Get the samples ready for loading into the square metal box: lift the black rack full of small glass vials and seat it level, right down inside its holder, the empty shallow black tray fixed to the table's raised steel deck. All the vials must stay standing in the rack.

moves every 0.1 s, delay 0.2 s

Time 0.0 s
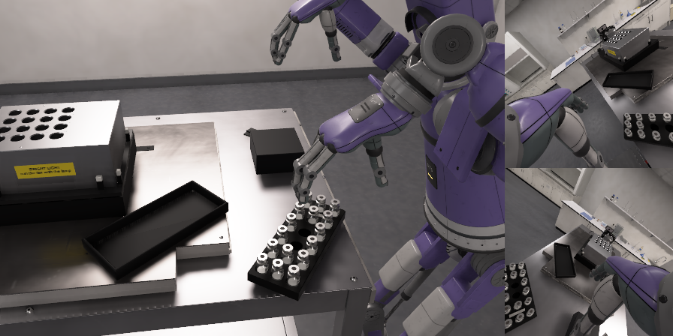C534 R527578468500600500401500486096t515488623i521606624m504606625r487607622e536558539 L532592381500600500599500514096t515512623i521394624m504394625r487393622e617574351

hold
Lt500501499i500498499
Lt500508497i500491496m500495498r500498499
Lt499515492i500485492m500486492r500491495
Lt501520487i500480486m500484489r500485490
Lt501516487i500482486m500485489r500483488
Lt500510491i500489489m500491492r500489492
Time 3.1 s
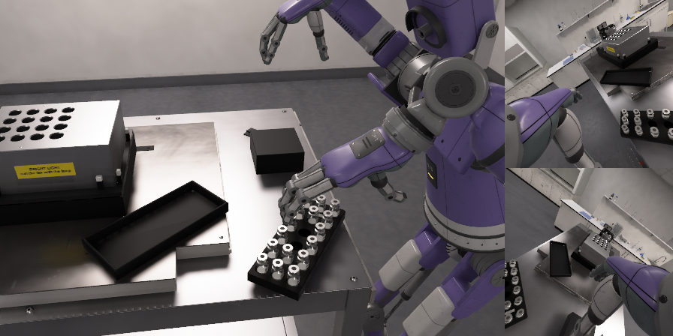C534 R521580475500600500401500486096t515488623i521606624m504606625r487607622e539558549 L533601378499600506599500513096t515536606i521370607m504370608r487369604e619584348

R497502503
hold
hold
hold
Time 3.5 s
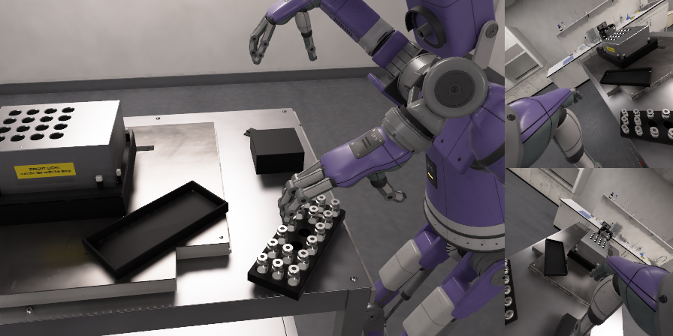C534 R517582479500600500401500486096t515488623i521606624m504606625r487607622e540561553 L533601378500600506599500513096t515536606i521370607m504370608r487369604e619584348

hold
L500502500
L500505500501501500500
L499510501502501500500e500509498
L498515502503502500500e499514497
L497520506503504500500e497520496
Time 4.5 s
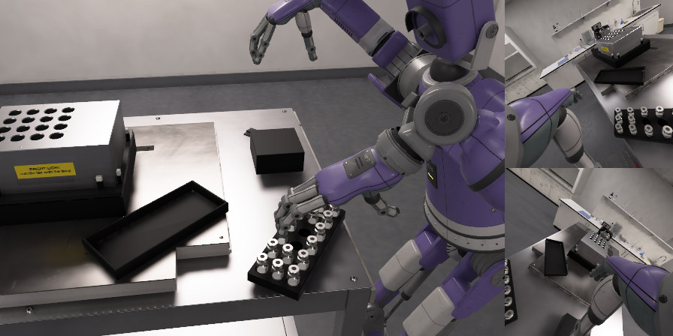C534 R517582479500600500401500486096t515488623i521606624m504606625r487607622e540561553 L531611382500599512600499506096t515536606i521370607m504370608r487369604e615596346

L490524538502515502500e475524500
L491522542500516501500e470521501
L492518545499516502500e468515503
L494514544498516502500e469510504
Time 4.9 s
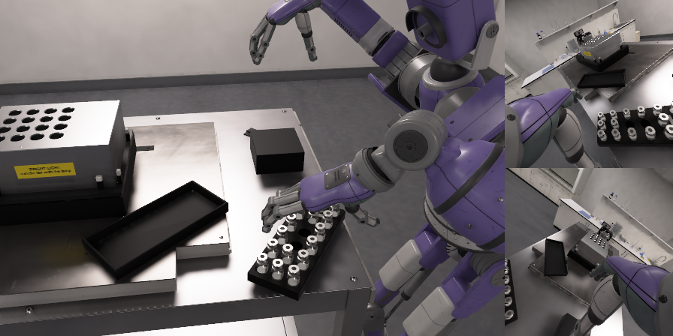C534 R517582479500600500401500486096t515488623i521606624m504606625r487607622e539561553 L527621393501599516599501490096t515536606i521370607m504370608r487369604e608605345

L497512542498516502500e471506505
L499509536497514502500e474503505
L501508530497512502500e478502505
L501505521498509502500e485499504
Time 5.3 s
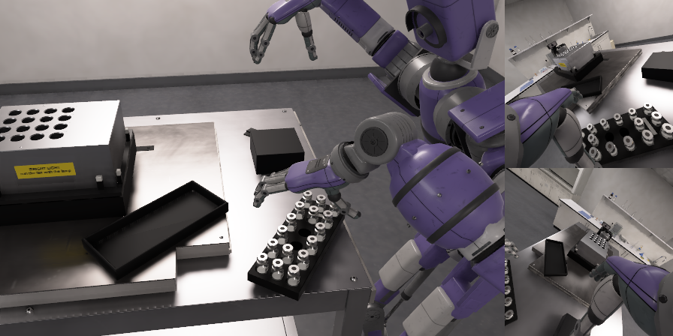C534 R517582479500600500401500486096t515488623i521606624m504606625r487607622e540561553 L525628413502599512593503464096t515536606i521370607m504370608r487369604e592610348

L501503514499506501500e491498502
hold
L500500502
hold
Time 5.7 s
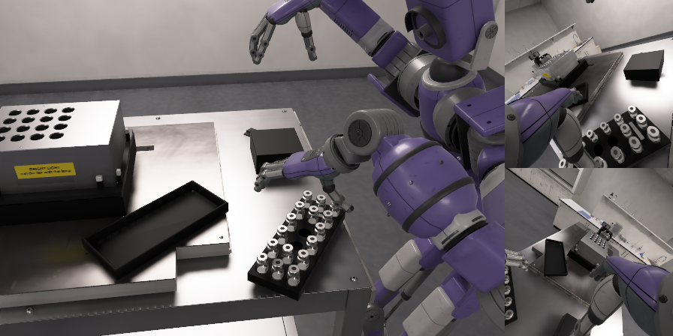C534 R517582479500600500401500486096t515488623i521606624m504606625r487607622e540561553 L525630421501600509589503454096t515536606i521370607m504370608r487369604e587610349

hold
L500502499t500500501i500501501m500501501r500501501
L501510499t500494506i500507506m500507506r500506506
L501521500t500490509i500506505m500511509r500510509
L501528500t500493506i500506505m500506504r500505504
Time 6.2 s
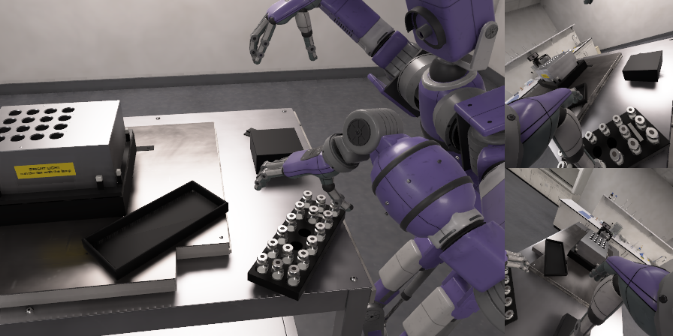C534 R517582479500600500401500486096t515488623i521606624m504606625r487607622e540561553 L525630422501600509589503454096t515536606i521370607m504370609r487369604e587610349

L501532500t500498501i500506504m500504503r500505504
L501532500t500500499r500503502
L500529500500500501500t500499500
L500526500
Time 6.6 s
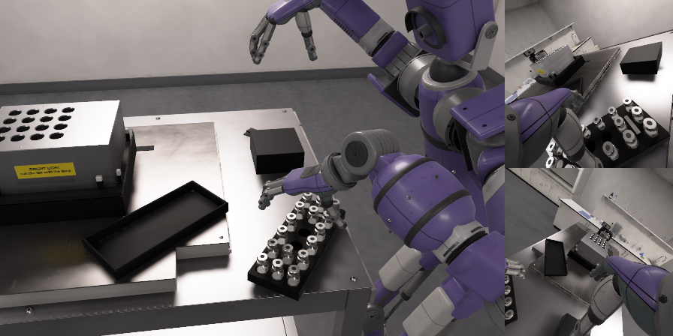C534 R517582479500600500401500486096t515488623i521606624m504606625r487607622e540561553 L526643422501600509589503454096t515529613i521379615m504379616r487378612e592614348

L500521499t500499501
L500516499t500499501
L500511499t500499501
L501507500t500498501i500502502m500502501
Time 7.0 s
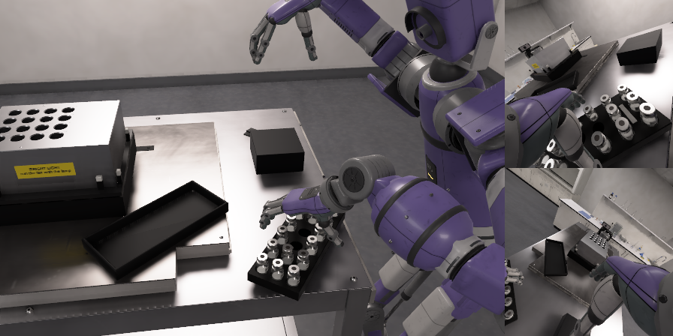C534 R517582479500600500401500486096t515488623i521606624m504606625r487607622e540561553 L526652422500600509588504454096t515527614i521381615m504380617r487380613e594616348

Lt500499500i500500501m500501500
Li500499500
Lt500501500i500499499m500499500
Lt500499502i500504503m500502502r500503502
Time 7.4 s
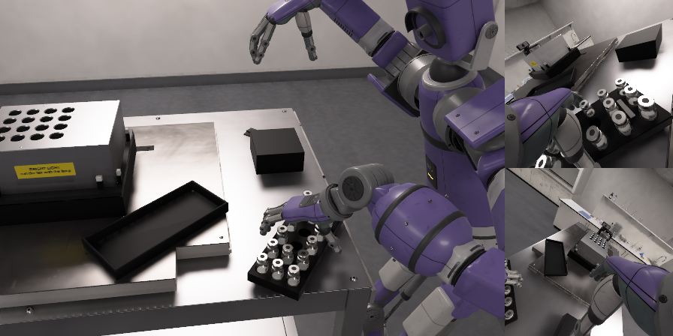C534 R517582479500600500401500486096t515488623i521606624m504606625r487607622e540561553 L526655421500600509589504454096t515525615i521381616m504381617r487380613e595616348

Lt500492505i500510506m500508505r500509506
Lt500488507i500513508m500513508r500512507
Li500514506m500512506r500512506
Li500513504m500512503r500512503
Lt500493503i500499500m500512501r500511501
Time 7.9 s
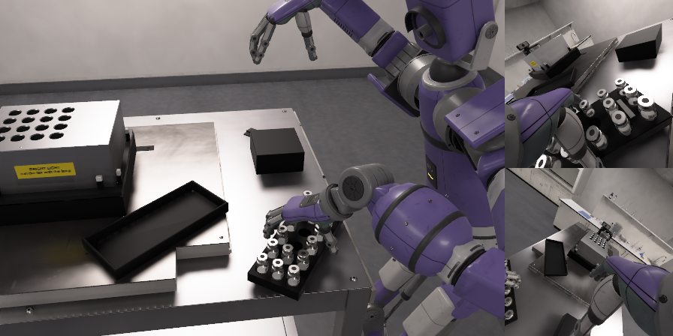C534 R517582479500600500401500486096t515488623i521606624m504606625r487607622e540561553 L526655421500600509589504454096t515515622i521393624m504392625r487392621e595616348

Lt500497501m500505500r500505500
Lt500489503i500509502m500501500r500501500
Lt501471505i500522504m500506501r500504501
Lt501453503i499529503m500513501r500508501
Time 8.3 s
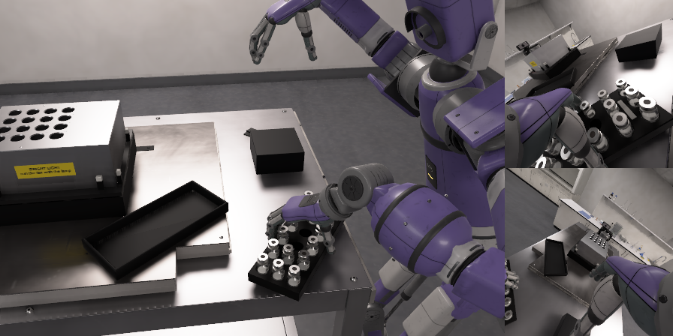C534 R517582479500600500401500486096t515488623i521606624m504606625r487607622e540561553 L526655421500600509588504453096t515514622i521393624m504398625r487398621e595616348

L500500500t501449502i499529503m500515501r500509502
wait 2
L499499500r501508501
L499497500
L499494499
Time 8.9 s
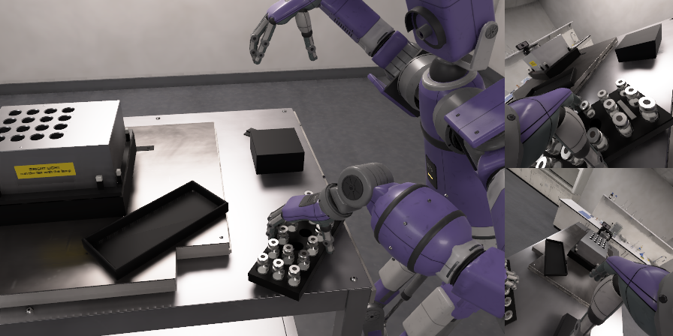C534 R517582479500600500401500486096t515488623i521606624m504606625r487607622e540561553 L526655421501600509588503453096t515512623i521398625m504398626r487398622e594616348

L500490499
L500486500
L500483501
L500479501
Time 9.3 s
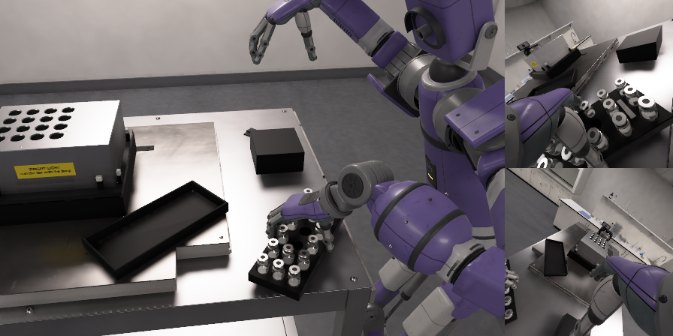C534 R517582479500600500401500486096t515488623i521606624m504606625r487607622e540561553 L526653421501600509589504454096t515512623i521398625m504398626r487398622e594616348

L500478500
L500476500
L499475500
L495473501
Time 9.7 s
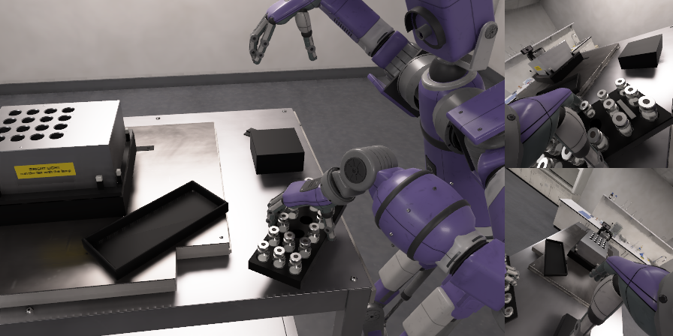C534 R517582479500600500401500486096t515488623i521606624m504606625r487607622e540561553 L526645421500600509589504454096t515511623i521398625m504398626r487398622e593614348

L489474501500501500500e483495504
L480481502500502500500e477498507
L471487502500504500500t500451501m501515500e472502510
L466494503499505500500
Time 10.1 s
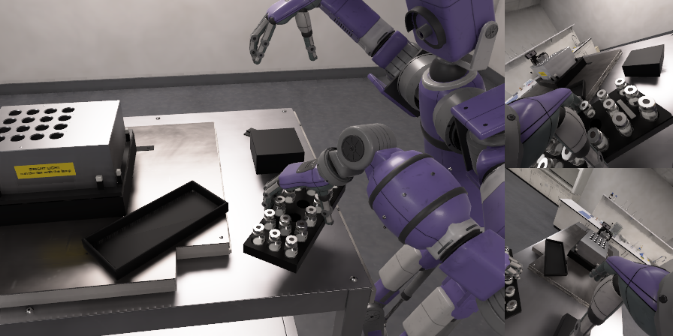C534 R517582479500600500401500486096t515488623i521606624m504606625r487607622e540561553 L522635422500600509588504453096t516511623i521398625m504398626r487398622e588612349

L463496503499506500500
L462498504500507500500
L459498504500507501500
L455497503500507501500
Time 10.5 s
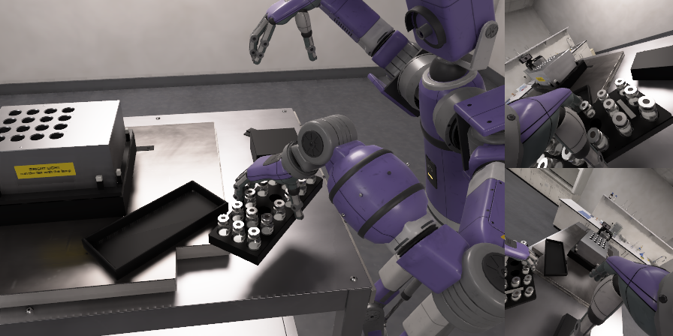C534 R517582479500600500401500486096t515488623i521606624m504606625r487607622e540561553 L508634423502600508584503446096t516511623i521398625m504398626r487398622e576614354

L453496503500507501500
L453497503500508501500
L455499504499507501500t499452501r501509501
L455498504499506501500
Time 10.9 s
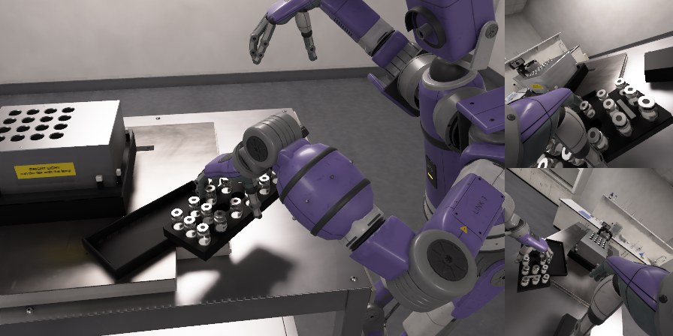C534 R517582479500600500401500486096t515488623i521606624m504606625r487607622e540561553 L489633424503600509578503437096t516511623i521398625m504398626r487398622e562616363

L454496505500504502500e470488531
L458496504e474487530
L462497503e477487530
L467499502e481489528
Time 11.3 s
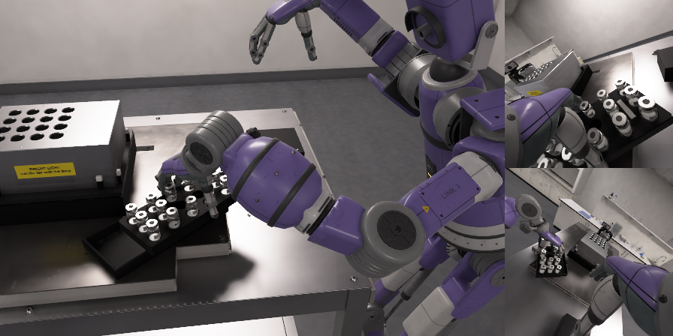C534 R517582479500600500401500486096t515488623i521606624m504606625r487607622e540561553 L468633426504600509572503431096t515511623i521398625m504398626r488398622e546612379

L473503502e484491525
L482506501499500501500e490495518
L488506501e494497512
L494504500e497499506
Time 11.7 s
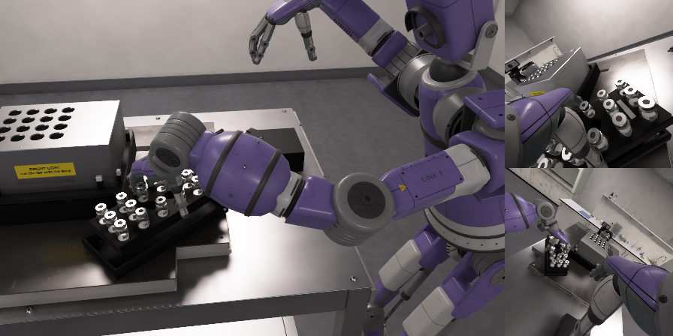C534 R517582479500600500401500486096t515488623i521606624m504606625r487607622e540561553 L457635427503600509572504431096t515511623i521398625m504398626r488398622e540610388

Le500500501
hold
hold
hold
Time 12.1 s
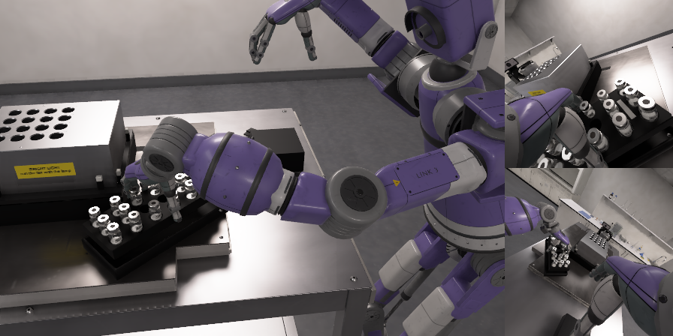C534 R517582479500600500401500486096t515488623i521606624m504606625r487607622e540561553 L455637427503600508572504431096t515511623i521398625m504398626r488398622e539609391

hold
hold
L501497500
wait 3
L501499500499500500500t498452501r500510502
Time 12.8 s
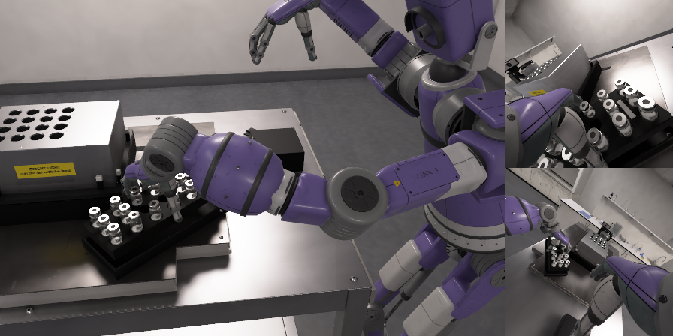C534 R517582479500600500401500486096t515488623i521606624m504606625r487607622e540561553 L455637427503600508572504431096t515511623i521398625m504398626r488398622e539609391

L501501500498500501500
L502503499498501501500
L502503499498501500500i500527502r500509501
L502503500
L501502500
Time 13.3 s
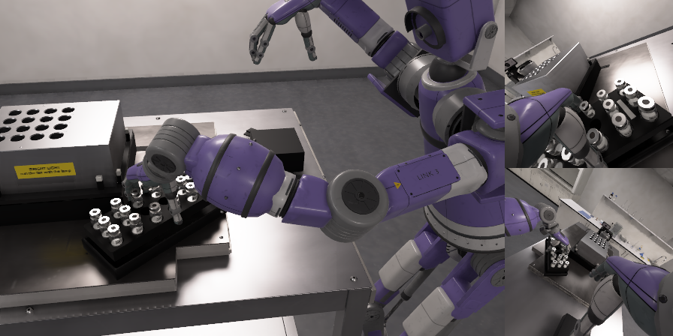C534 R517582479500600500401500486096t515488623i521606624m504606625r487607622e540561553 L455639427502600506572503430096t515511623i521398625m504398626r487398622e539610390

L501502500
L500502499
L500503500
L500502500
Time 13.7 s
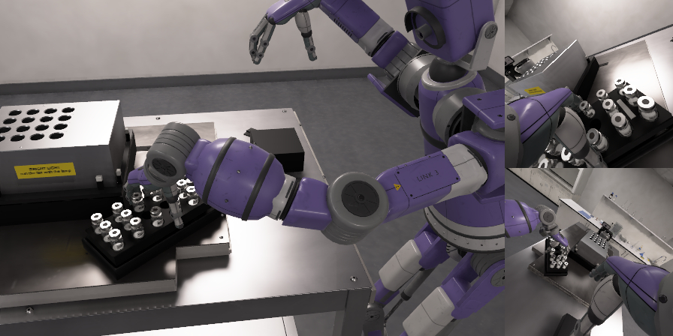C534 R517582479500600500401500486096t515488623i521606624m504606625r487607622e540561553 L455641426503600505572502430096t514511623i521398625m504398626r487398622e539611390

L500502500
L500502500
L501502500
Lt500453502i500527503
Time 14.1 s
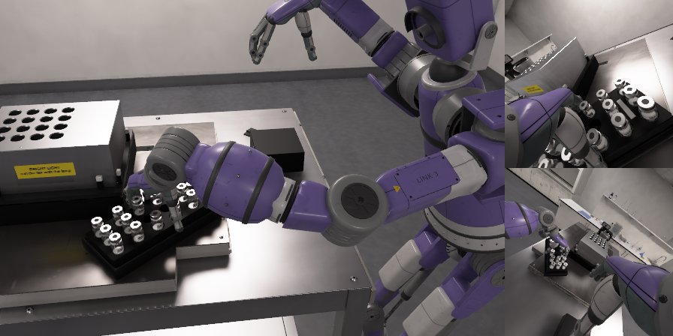C534 R517582479500600500401500486096t515488623i521606624m504606625r487607622e540561553 L455643426503600505572502430096t514511623i521398625m504398626r487398622e539612390

hold
L501500500499500500500
hold
hold
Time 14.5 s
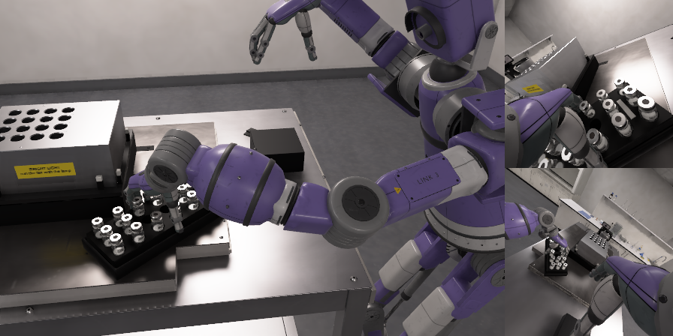C534 R517582479500600500401500486096t515488623i521606624m504606625r487607622e540561553 L455643426502600506572503430096t514511623i521398625m504398625r487398622e540613390

L500502500t500474504i500515503m500509501r500505501
Lt500498500i500501500m500501500r500501500
L501502500t500501500i500499500m500499500r500499500
Lt500501499i500498500m500498500r500498500
L500501500t500501499i500498500m500497500r500497500
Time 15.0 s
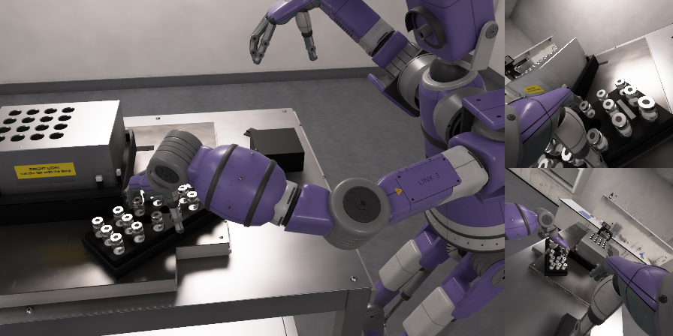C534 R517582479500600500401500486096t515488623i521606624m504606625r487607622e540561553 L455643426501600506572503431096t515512623i521398625m504398625r487398622e540613389

L500499500t500502499i500498500m500497501r500497500
L500494500t500508496i500491495m500489496r500491496
L501487500i500491495m500489495r500491495
L500477501t500504498i500490495m500493496r500493496
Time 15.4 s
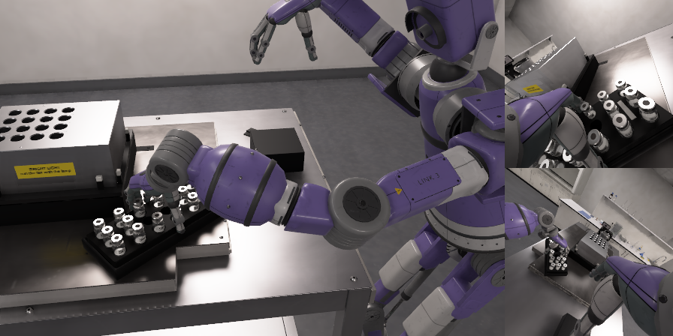C534 R517582479500600500401500486096t515488623i521606624m504606625r487607622e540561553 L455643426501600505572502430096t515514622i521395624m504395625r487395622e540613389

L500469501
L502462501
L506458498
L517460493e507481486
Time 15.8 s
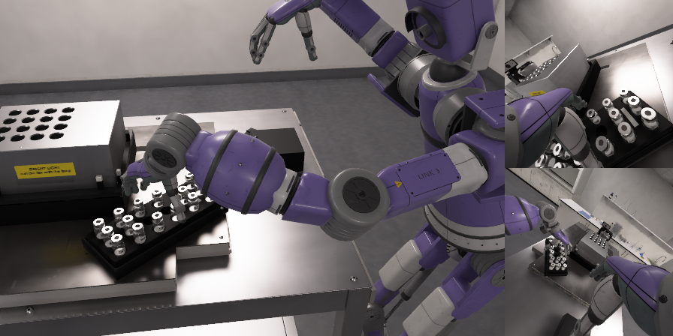C534 R517582479500600500401500486096t515488623i521606624m504606625r487607622e540561553 L456633426502600505572502430096t515521619i521388621m504385621r487386617e538606391

L527464488
L535474486
L537482486
L533488487
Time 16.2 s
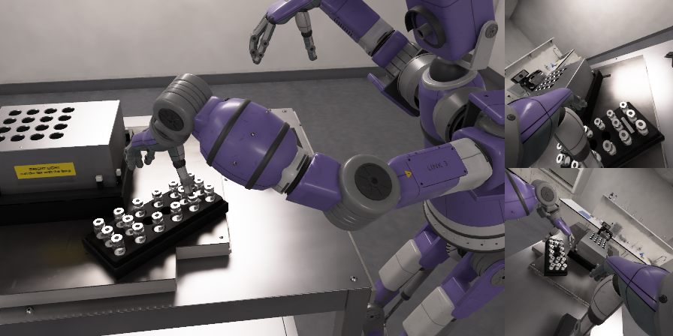C534 R517582479500600500401500486096t515488623i521606624m504606625r487607622e540561553 L462618424502600504572502431096t515520619i521388621m504385621r487386617e541601386

L525491490
L514496494
L505499498
hold
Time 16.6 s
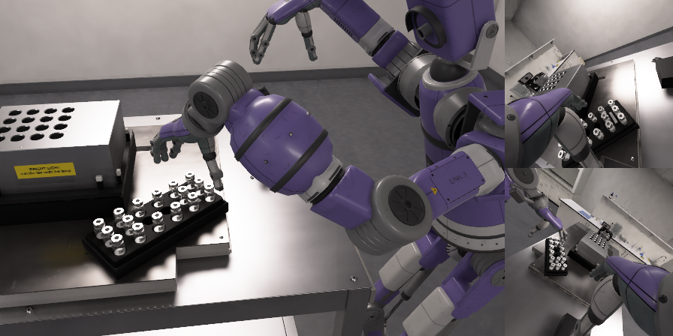C534 R517582479500600500401500486096t515488623i521606624m504606625r487607622e540561553 L475612419501600504572502431096t515520619i521388621m504385621r487386617e549602375

hold
hold
hold
hold
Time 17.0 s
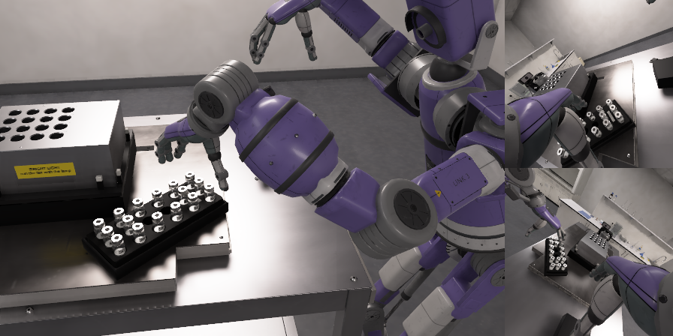C534 R517582479500600500401500486096t515488623i521606624m504606625r487607622e540561553 L476612418502600505572502431096t515520619i521388621m504385621r487386617e549602374

hold
hold
hold
hold
